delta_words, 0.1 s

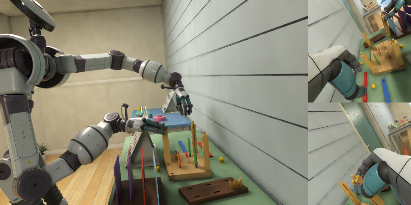R 14 251 1120, 93 35 13, 20 -20 -96, 18, tips 22 39 153, 30 77 155, 6 77 155. L 169 249 1530, 4 99 -13, -35 14 93, 44, tips 21 -25 153, 29 -90 154, 6 -90 154. Base. Camera 1252, -1 11 99, 100 9 0

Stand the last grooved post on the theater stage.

R right 8 down 1 near 9 tipaway 4 cw 5 close 15t502520494i499488497m500493497 L right 0 close 1t500500500i500501500 B500500500
